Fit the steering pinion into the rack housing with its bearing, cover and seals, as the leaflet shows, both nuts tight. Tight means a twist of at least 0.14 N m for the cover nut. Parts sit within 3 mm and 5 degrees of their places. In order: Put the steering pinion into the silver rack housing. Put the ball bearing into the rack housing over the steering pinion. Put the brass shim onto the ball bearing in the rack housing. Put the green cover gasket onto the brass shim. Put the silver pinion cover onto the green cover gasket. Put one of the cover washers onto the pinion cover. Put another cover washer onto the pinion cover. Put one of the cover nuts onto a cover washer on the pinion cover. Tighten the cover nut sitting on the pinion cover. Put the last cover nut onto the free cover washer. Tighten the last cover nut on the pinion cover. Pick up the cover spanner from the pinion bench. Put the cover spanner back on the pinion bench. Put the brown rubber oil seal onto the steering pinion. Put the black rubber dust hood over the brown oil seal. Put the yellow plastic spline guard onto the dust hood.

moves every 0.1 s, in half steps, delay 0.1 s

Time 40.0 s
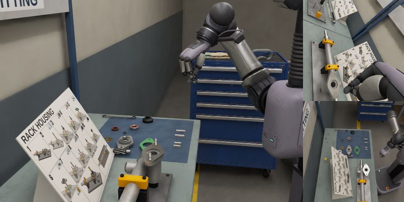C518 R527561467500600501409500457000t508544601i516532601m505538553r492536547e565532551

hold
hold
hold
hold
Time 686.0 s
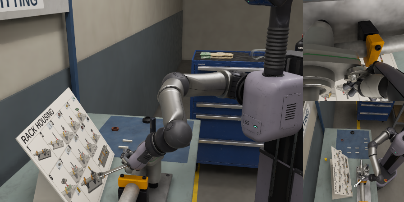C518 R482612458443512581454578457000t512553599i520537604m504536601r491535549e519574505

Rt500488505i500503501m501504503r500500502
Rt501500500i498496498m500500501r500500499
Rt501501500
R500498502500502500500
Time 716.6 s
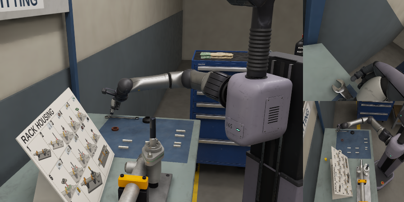C518 R449639619466594496490501600026t513512605i513567606m506537563r492533555e543593602

R501494488
R502490476
R503484462500496500500
R504484454500492502500
R511488445497482506500
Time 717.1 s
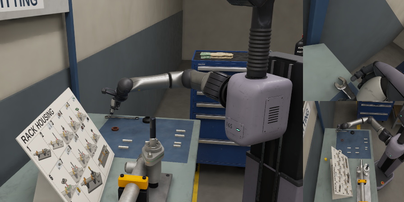C518 R449638616466594496489501599026t513512605i513567606m506537563r492533555e543593602

R518494437497472510500t500499500i500501500
R524498434495464512500
R524498432495462512500
R522500430495462512500t500499500
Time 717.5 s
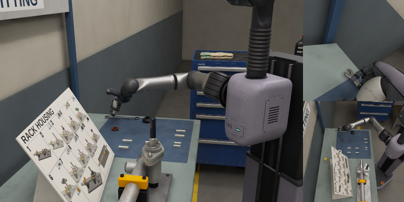C518 R451637605463592489474501597027t513512605i513567606m506537563r492533555e550596603

R518500429495462512500
R518498431495462512500
R516498435495464512500
R515502445495468510500
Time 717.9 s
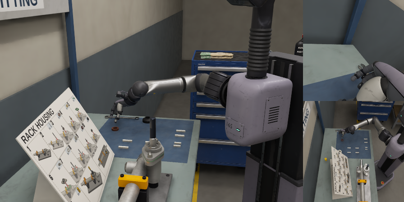C518 R455636592460589477452501588028t512511605i513567606m506537563r492533555e558599603

R510508455495474506500
R507510466498480504500
R502508474498484504500
R501504486
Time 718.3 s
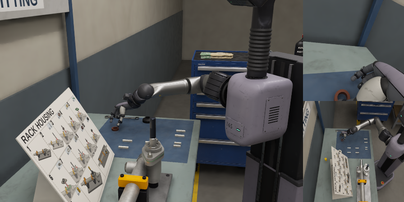C518 R457637583461586468437501578028t512511605i513567606m506537563r492533555e562600603

hold
R500500496
hold
hold
R502506498
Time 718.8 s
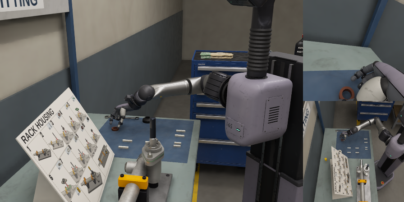C518 R457638581461586466434501575028t512511605i513567606m506537563r492533555e563600603

R504514500
R502518500
R502516500
R500512500
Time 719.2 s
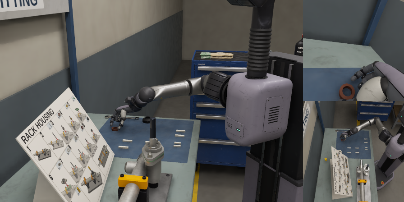C518 R458641581461586466434501575028t512511605i513567606m506537563r492533555e564600603

R500510498
R500508498
R498504498
hold
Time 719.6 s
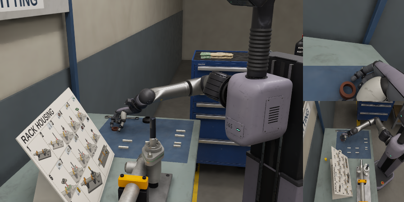C518 R458642581461585466434501575028t513511605i513567606m506537563r492533555e563600603

hold
Ri500501499
Rt500505500i500495500
Ri500495500
Ri500495500
Rt499505500i500494500
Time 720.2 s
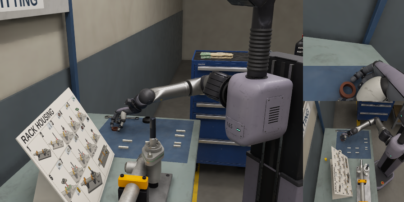C518 R458642581461585465434501575024t513514605i513564606m506537563r492533555e563600603

Ri500494500
Rt499504500i500494500
Rt499505500i500494500
Ri500496500
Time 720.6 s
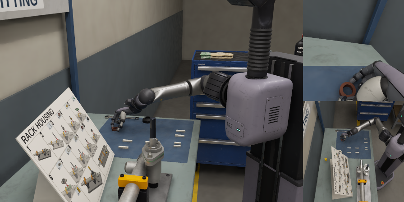C518 R458642581461585466434500575019t514516605i513559606m506537563r492533555e563600603

R500504498t499504499i500495499m500500499
Rt500508498i501491497m500500498r500500498
Rt500512497i501487496m500500497
Rm500500497r500500497
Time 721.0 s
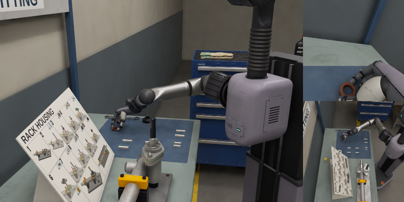C518 R458642581461585466434500575017t514517605i513557605m506537561r492534555e563600603

Rm500500497
Rm500500497r500500498
R500500498
R500496498m500500497r500500498
R500490498
R498482498t500511498i502491498m500500498r500500498
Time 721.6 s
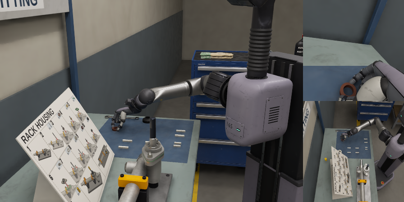C518 R458642581461585466434501575016t513517604i512556605m506537557r492534551e563600603

R498474498t500507499i501494499m500500498r500501498
R500468498t500506499i501495499m500501499
R500472498r500501500
Rm500500501
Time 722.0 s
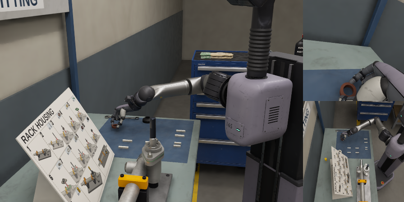C518 R458638581461585465434501575017t513517604i513557605m506537554r492534549e563600603

Rm500500502
hold
R500498498
hold
R500492496
R501482490
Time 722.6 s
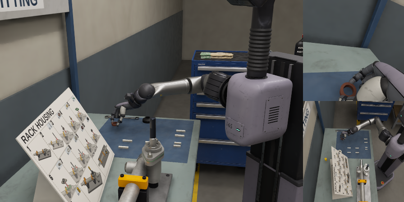C518 R458637582461586466434501575017t513517604i513557605m506537556r492535549e563599603

R503466484
R504450480
R506438474500498500500
R511428467
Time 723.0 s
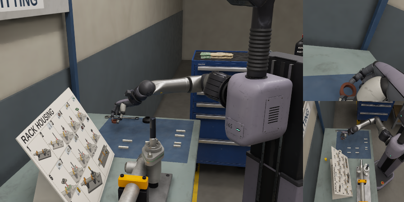C518 R458631580461586466434501575017t513517604i513557605m506537556r492535549e563599603

R512428455500492500500
R511432441500484500500
R509438424500478500500
R510442415500472500500
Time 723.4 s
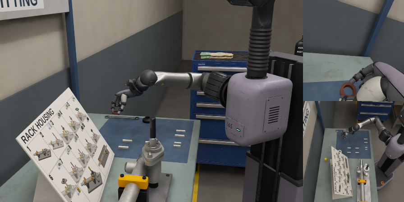C518 R460619572463585464431501572017t513517604i513557605m506537556r492535549e561597604

R510444409500470500500
R512444409500468500500
R512446409500468500500
R510448409500468500500
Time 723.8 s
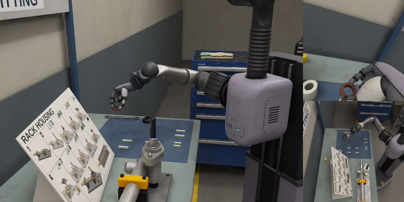C518 R462608556470585458419500559017t513517604i513557605m506537556r492535549e555595604

R511448405500468500500
R509450402500468498500
R509448404500468500500t500507499i501492498
R510448409500468500500t500509499i501491498m500500499r500501499
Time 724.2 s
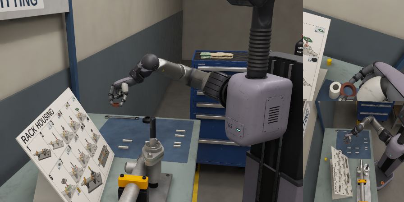C518 R465599539479586453409500541017t513517604i513557605m506537556r492535549e544591602

R512446409498468500500t500510498i501490498m500500498
R512444409498468500500t501511498i501489498r500501498
R512444409498468500500t501512497i501488497m500500498
R516450407500468500500i502488497
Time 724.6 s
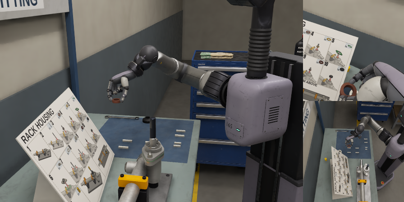C518 R467589522489585449403501522016t513518604i512557606m506537554r492536548e532585599

R525462406500470500500
R535474403500470500500
R541484403500470500500
R545488406500470500500
